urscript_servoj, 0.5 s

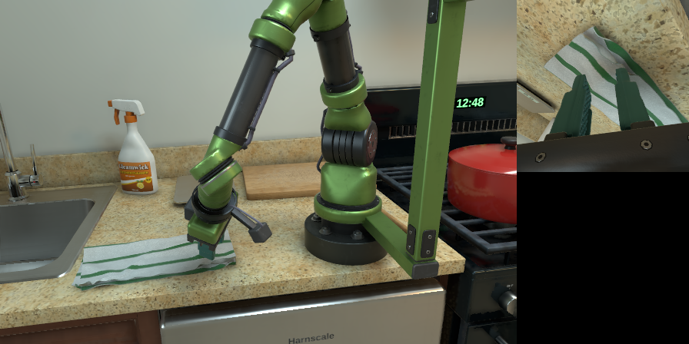R joints -51 23 -21 132 -47 55 71, 273 38 51, 7 -56 -82, 49 74 -46, 28. Camera 271 681 394, -13 -94 -31, -99 15 -4
servoj([-0.8863, 0.3952, -0.3621, 2.2980, -0.8264, 0.9566, 1.2382])
rq_move(178)

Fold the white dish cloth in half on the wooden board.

servoj([-0.4803, 0.0797, -0.4642, 2.3582, -0.3406, 0.8452, 0.6938])
